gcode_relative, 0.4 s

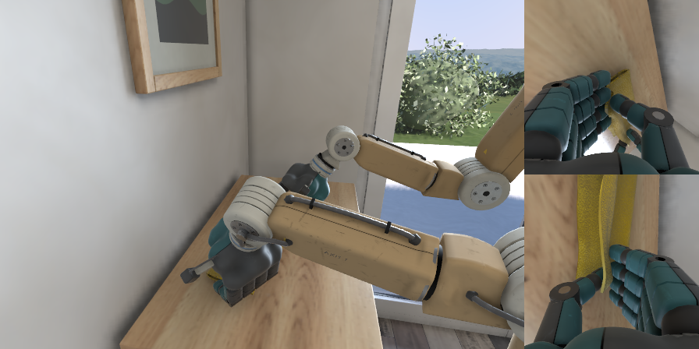R 616 -229 1003, 57 7 -82, 82 -15 56, 0, tips 0 -15 181, 43 7 184, 14 7 184, -14 7 184, -43 7 184. L 671 -24 1001, 30 -49 -82, 69 -47 54, 0, tips 0 11 177, 43 -12 183, 14 -12 183, -14 -12 183, -43 -12 183. Camera 506 472 1423, 19 -91 -38, -98 -20 0

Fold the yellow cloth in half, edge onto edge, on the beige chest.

T1 G91 G1 X-5.1 Y1.5 Z-7.4 A0.0 B-0.7 C0.0 S0.0
T2 G91 G1 X-5.1 Y1.5 Z-6.7 A-0.7 B-1.0 C0.0 S0.0
